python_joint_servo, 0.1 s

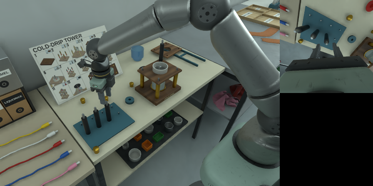R joints -23 40 10 83 -8 58 5, 559 290 153, 0 -1 -100, 50 -86 0, 42. Torso joints 520. Base. Camera 30 561 690, 57 -49 -66, -65 -76 1
arm.servo_j([-0.395, 0.701, 0.177, 1.444, -0.140, 1.016, 0.080])
arm.gripper.move(0.042)
torso.move(0.520)
base.move(0.000, 0.000, 0.000)

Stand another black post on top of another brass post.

arm.servo_j([-0.394, 0.738, 0.175, 1.468, -0.144, 0.957, 0.078])
